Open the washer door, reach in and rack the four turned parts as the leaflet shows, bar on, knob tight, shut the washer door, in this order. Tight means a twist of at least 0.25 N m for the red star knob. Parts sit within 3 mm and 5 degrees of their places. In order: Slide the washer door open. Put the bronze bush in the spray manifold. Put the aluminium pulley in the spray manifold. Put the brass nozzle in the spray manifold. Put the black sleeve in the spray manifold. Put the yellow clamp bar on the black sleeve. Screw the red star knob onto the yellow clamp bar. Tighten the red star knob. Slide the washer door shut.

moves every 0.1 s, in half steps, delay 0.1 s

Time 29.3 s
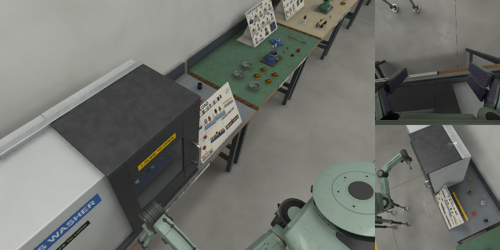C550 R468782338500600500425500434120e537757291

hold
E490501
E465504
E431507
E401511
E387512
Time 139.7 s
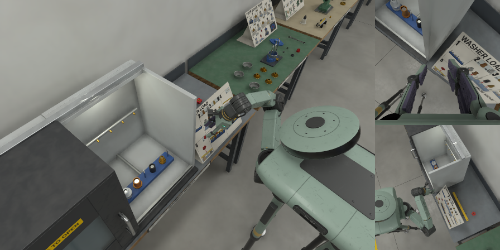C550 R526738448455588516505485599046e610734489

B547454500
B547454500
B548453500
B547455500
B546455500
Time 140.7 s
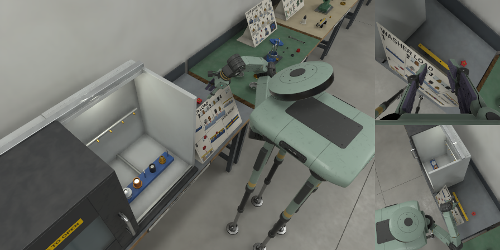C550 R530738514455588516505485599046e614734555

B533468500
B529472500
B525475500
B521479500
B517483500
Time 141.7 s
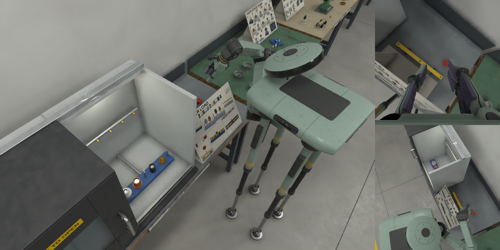C550 R531738546455588515505485599046e615734586

hold
hold
hold
hold
R489526495502490492500
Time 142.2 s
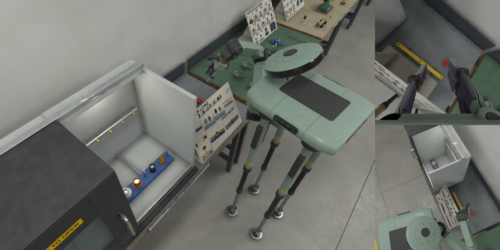C550 R531738546455588516505485599046e615734586

R478552489505478482500
R466578482507468475500
R462590477507462471500
R461598476506456469500e450504505
R462596477502456472500e453504503
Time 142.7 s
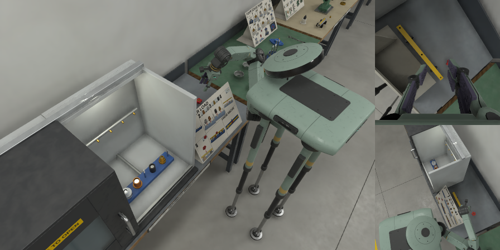C550 R524755542469595510478482596046e605737589

R467598477501456473500e442520508
R470598474499456474500
R475600471498458477500
R480600468498460480500
R488598465497462482500
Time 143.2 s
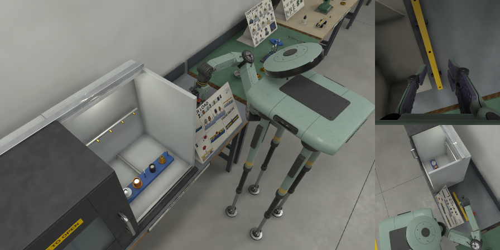C550 R516781535491600503440492579046e590742590

R493592469497468485500
R495576479499478491500
R498556490499488496500
R499532496
hold
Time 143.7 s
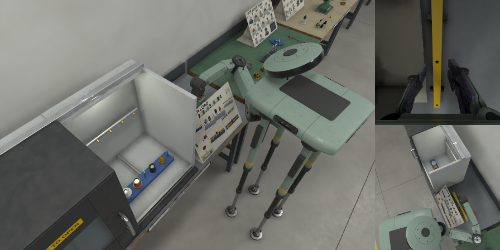C550 R515801529501600500424500565046e579752591

hold
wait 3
R499500498
hold
hold
hold
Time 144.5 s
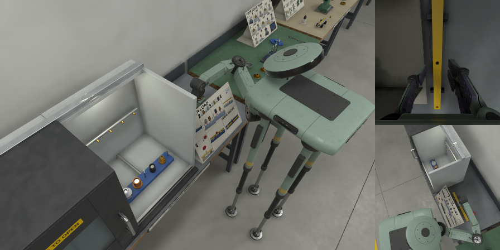C550 R514801529500600500424500565046e579753591

R503516501
R503534501
R503546501
R502546499
R502542499
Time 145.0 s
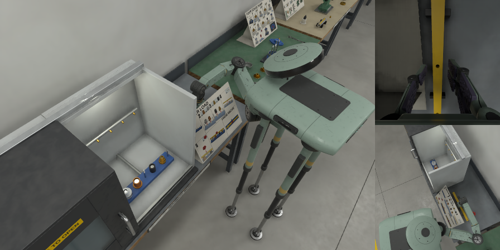C550 R515808529500600500424500565046e579756592

R500534500
R498518501
hold
hold
R500500500500500500460
R500500500500500500460
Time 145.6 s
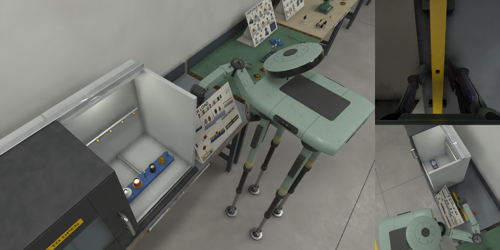C550 R515814529500600500424500565046e579759592

R500500500500500500460
R500500500500500500460
Re501506502
hold
hold
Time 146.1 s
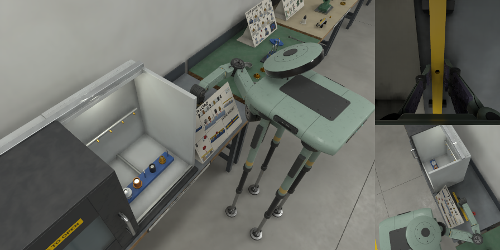C550 R515814529500600500424500565023e579759592

hold
R500496500
R500482500
R500464500
R500456500
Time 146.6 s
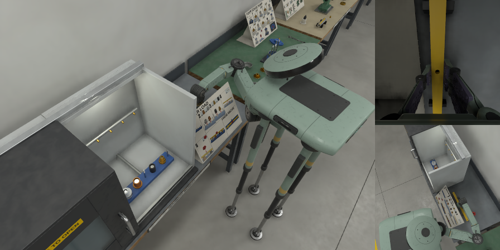C550 R515813529500600500424500565023e579759592

R500460500
R500476500
hold
hold
hold
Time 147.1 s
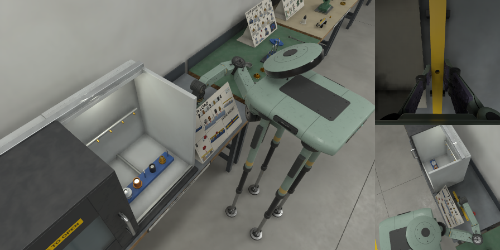C550 R515805529500600500424500565023e579755592

hold
R504474512498494508500
R505444525497490517500
R509418538498486521500
R510406539498484526500
R513398540501482526500
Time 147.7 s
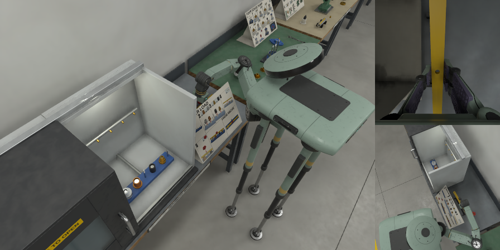C550 R516793535488599498419491558023e588754593

R513396537503482525500e571470497
R516390533504482524500e566464493
R519390524504482524500e551476494
R523392518509480523500e539482493
R524390517512476521500e550460485
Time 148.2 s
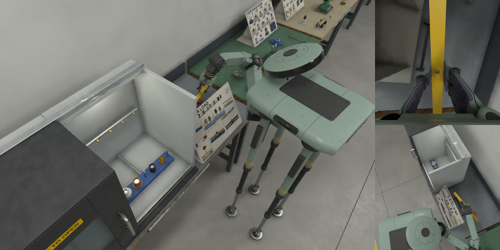C550 R520765543466594497415471544023e605749593

R530388508515472519500e544454482
R533392502519472516500
R529414497519474514500
R522440497514480510500e516476489
R512468496508488504500e518480490
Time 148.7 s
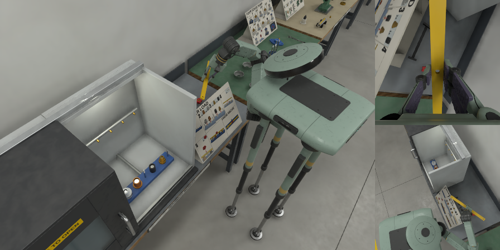C550 R528739544453588501413453517023e613741589

Re508490494
R500498500
hold
hold
B497502500
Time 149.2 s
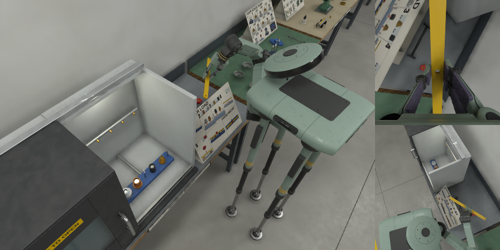C550 R529737544452588501413452513023e615738588

B493506500
B489511500
B484515500
R499500498 B479519500
B475523500
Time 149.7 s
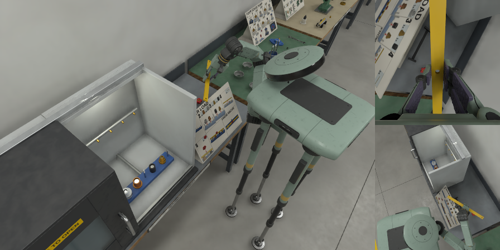C550 R529737537452588501413452513023e615738582

B471527500
B468530500
B463533500
B460536500
B457539500
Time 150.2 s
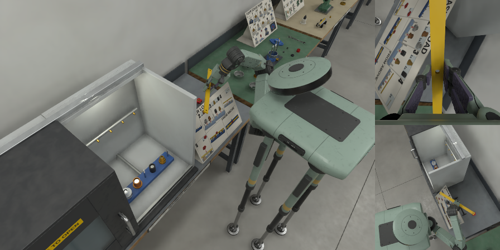C550 R528737514452588501413452513023e614738562

B456541500
B454543500
B452545499
B450546499
B449546500
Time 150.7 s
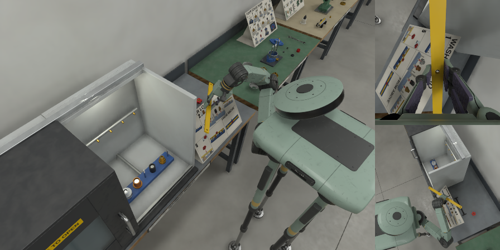C550 R528737482452588501413452514023e613738530

B449546500
B450546500
B450546500
B452544500
B454542500
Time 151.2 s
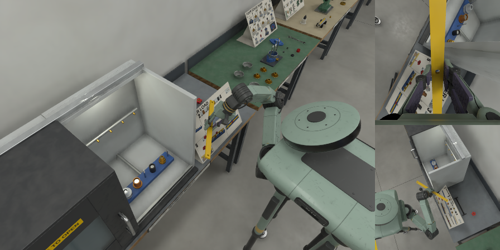C550 R527737446452588501413452514023e613738494

B456541500
B458539500
B461536500
B463534500
B467530500
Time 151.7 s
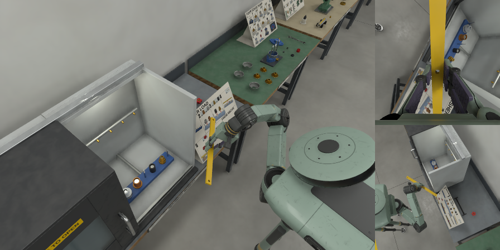C550 R526737417452588501413452514023e612738463

B471526500
B475522500
B480518500
B484515499
B489511500
